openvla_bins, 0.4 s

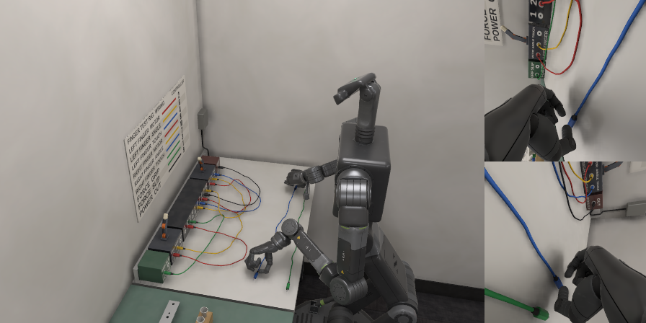R 265 119 2237, 22 33 92, -94 -18 29, 7, tips 18 31 106, 18 63 107, 6 43 74, -10 40 66, -22 39 59. L 52 429 1740, -22 97 -11, 94 18 -29, 7, tips 17 -31 106, 18 -63 108, 6 -43 74, -10 -40 66, -21 -39 59. Base. Camera 1296, -1 -85 -53

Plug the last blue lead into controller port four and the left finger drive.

128 137 134 128 129 129 18 128 128 128 128 128 128 128 128 128 128 128 128 128 128 128 128 136 133 128 128 128 18 128 128 128 128 128 128 128 128 128 128 128 128 128 128 128 128 128 128
